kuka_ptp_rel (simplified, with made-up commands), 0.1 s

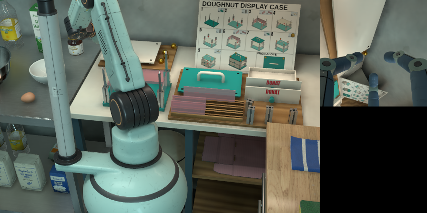R joints -38 32 101 91 -51 -51, 579 229 164, 77 -34 -55, 50 -22 84, 42, tips 0 -29 146, 25 14 147, -25 14 147. Torso joints 280. Base. Camera -1046 -285 1088, 77 16 -61, 17 -98 -3

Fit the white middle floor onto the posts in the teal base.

PTP_REL {A1 0.04, A2 0.32, A3 -0.05, A4 -0.25, A5 0.04, A6 0.35}
